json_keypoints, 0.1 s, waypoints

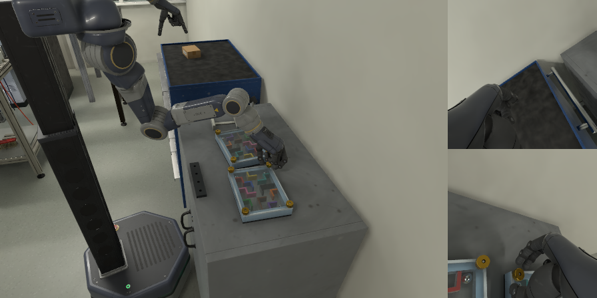R 468 -402 50, 0 0 -100, 72 -69 0, 30, tips 15 24 125, 23 69 125, 6 69 125, -10 40 66, -22 39 59. L 402 292 302, 0 0 -100, -99 12 0, 71, tips 15 12 123, 15 -104 124, 6 -44 74, -10 -41 66, -21 -39 60. Base. Camera 17 -979 643, 36 72 -60, 90 -44 0
{"right": {"points": [468.9, -401.6, 170.2, 450.4, -384.8, 50.2, 486.3, -419.4, 50.2], "thumb": [14.9, 24.4, 124.7], "index": [23.5, 69.1, 125.4], "middle": [6.4, 69.4, 125.3], "ring": [-9.9, 40.3, 65.8], "little": [-21.5, 39.1, 59.1]}, "left": {"points": [402.3, 291.8, 422.3, 356.7, 297.2, 302.5, 447.2, 286.2, 302.2], "thumb": [15.0, 12.3, 122.8], "index": [15.0, -104.1, 124.2], "middle": [6.2, -43.6, 74.4], "ring": [-9.5, -40.7, 66.0], "little": [-21.1, -39.3, 59.8]}, "base": [0.0, 0.0, 0.000]}

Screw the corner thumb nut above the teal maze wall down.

{"right": {"points": [468.2, -402.0, 169.4, 445.0, -392.1, 49.4, 491.4, -411.3, 49.4], "thumb": [15.0, 24.6, 123.8], "middle": [6.4, 69.5, 125.3], "ring": [-10.0, 40.4, 65.1], "little": [-21.3, 39.0, 58.9]}, "left": {"points": [401.8, 291.6, 422.0, 356.3, 297.1, 302.2, 446.7, 286.1, 301.9], "thumb": [15.0, 12.5, 123.4], "index": [15.0, -105.8, 124.3], "middle": [6.2, -43.7, 74.7], "ring": [-9.5, -40.8, 66.0], "little": [-21.3, -39.3, 59.6]}, "base": [0.3, 0.1, 0.000]}
